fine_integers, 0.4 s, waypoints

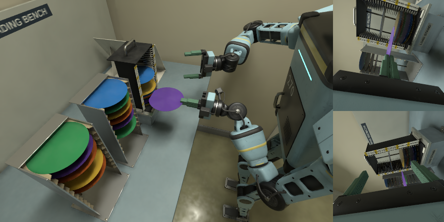R 505 -141 260, 93 37 0, 0 -1 -100, 110. L 471 51 212, 100 -1 0, 0 0 -100, 0. Base. Camera 361 543 694, 24 -64 -73, -95 -31 -4
50495,-14120,25968,-13696,9247,-9290,11000,47068,5065,21214,-12088,12133,-12134,0,0,0,0

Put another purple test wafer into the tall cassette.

50465,-14130,25998,-13691,9237,-9289,11000,49875,-1754,21495,-12072,12152,-12166,0,4,0,0
